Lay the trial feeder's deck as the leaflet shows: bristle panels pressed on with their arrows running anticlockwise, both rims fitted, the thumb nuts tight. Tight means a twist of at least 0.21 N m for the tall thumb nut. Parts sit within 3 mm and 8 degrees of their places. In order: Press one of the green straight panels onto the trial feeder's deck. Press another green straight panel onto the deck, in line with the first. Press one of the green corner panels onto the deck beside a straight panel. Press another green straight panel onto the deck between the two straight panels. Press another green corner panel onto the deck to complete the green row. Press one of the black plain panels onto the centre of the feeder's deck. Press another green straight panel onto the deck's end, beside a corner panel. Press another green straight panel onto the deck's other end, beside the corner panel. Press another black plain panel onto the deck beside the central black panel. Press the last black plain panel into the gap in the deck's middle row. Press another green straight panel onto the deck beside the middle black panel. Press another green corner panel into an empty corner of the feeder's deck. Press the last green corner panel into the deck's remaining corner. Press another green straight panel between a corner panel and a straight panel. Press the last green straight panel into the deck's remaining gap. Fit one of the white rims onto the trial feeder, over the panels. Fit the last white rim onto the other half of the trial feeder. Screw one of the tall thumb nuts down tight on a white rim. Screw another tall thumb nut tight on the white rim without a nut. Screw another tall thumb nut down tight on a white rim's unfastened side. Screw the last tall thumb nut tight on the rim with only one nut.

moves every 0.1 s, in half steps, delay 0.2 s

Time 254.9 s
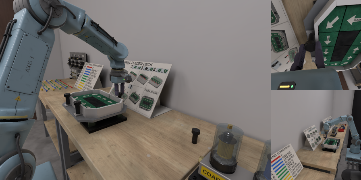C515 R480553414500600501429500430026e438476350

R498500510497608500500
R500500508497612500500e474512528
R503500509497612500500
R506500509497610500500
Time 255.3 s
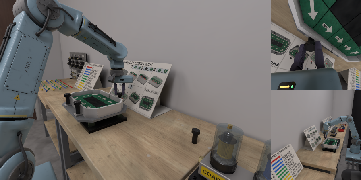C515 R480553417500600501400500502026e435477353

R507500507497612500500
R510500504497612500500e473520532
R510500502497612500500e470522535
R511500500497612500500e471524536
